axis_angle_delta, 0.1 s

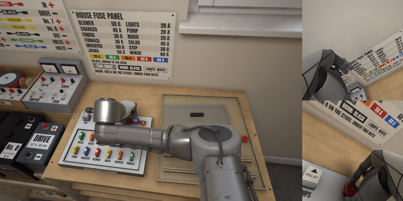R 703 -52 58, 0 -1 -100, 93 -37 0, 15, tips 15 29 134, 18 74 135, 7 47 74, -11 44 65. L 689 72 619, 0 0 -100, -100 0 0, 104, tips 9 10 133, 25 -112 135, 7 -113 135, -11 -113 131. Base. Camera 257 -187 711, 65 4 -76, 2 -100 -3

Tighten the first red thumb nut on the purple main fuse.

right position: -0.1 -0.1 0.2; rotation: 0.02 0.00 1.00 25.5; gripper: 1.6; thumb: 0.0 -0.1 0.0; index: -0.1 0.0 0.0; middle: 0.0 0.0 0.3; ring: 0.0 0.0 0.4
left position: 0.0 -0.2 0.0; rotation: 0.99 -0.06 -0.15 0.1
base: 0.0 0.0 0.0
